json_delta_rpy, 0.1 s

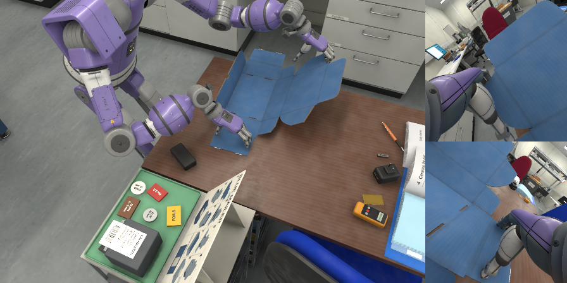R 456 -53 755, 3 1 -100, 99 11 3, 96, tips 15 -13 122, 21 105 124, 4 107 125, -13 107 121. L 623 334 849, 6 1 -100, -99 -8 -6, 93, tips 16 25 118, 23 -80 105, 5 -84 111, -14 -78 106. Base. Camera 768 -765 1771, -29 52 -80, 90 44 -4

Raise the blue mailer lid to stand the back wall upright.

{"right": {"grip": 0.93}, "left": {"position": {"x": -9.0, "y": -0.4, "z": 7.1}, "rotation": {"roll": -0.7, "pitch": -1.0, "yaw": 0.1}}}
